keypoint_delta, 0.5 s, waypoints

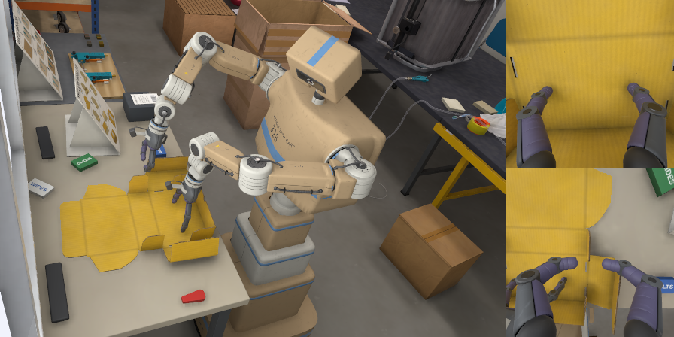R -162 1021 1181, -21 97 -13, -34 5 94, 33, tips 0 -25 130, 0 25 131. L -18 1124 1076, -20 98 -7, -34 0 94, 119, tips 0 68 146, 0 -67 147. Base. Camera 1942, 13 62 77, 98 -21 0

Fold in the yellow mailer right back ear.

R501500500501500496498500505t500500500i500500500 L507511491498500504501500495t500501500i500500500 B500500500
